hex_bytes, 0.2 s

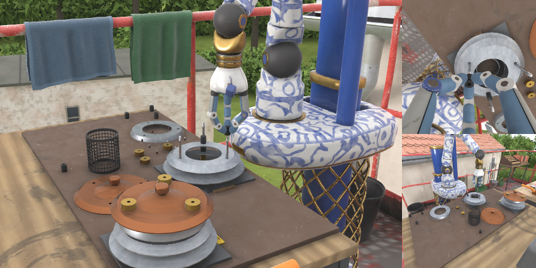R 66 408 1101, 1 100 -1, -87 1 50, 9, tips 0 -11 146, 11 7 146, -12 6 147. Base. Camera 1361, 0 36 93, 100 0 0

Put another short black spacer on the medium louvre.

8007FF833800800800FFF800800800800800800800800800800800800
